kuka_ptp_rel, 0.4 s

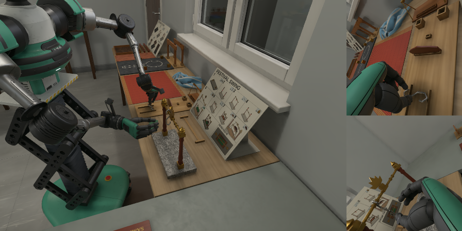R joints 54 16 -116 89 -35 -99 -150, 461 1 155, 87 48 -5, 48 -88 0, 23, tips 15 28 124, 24 65 126, 7 65 125, -10 40 66, -22 39 60. L joints 74 52 -117 101 48 -88 134, 365 335 52, -22 7 -97, -31 -95 0, 4, tips 15 -33 125, 16 -61 125, 6 -43 74, -10 -40 66, -21 -39 59. Torso joints 335. Base. Camera 643 -688 697, -12 81 -58, 99 15 1

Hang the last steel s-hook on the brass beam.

R: GRIP(23.0)
L: PTP_REL {A1 -2.95, A2 -1.81, A3 -0.03, A4 -3.31, A5 -0.94, A6 2.07, A7 1.11}
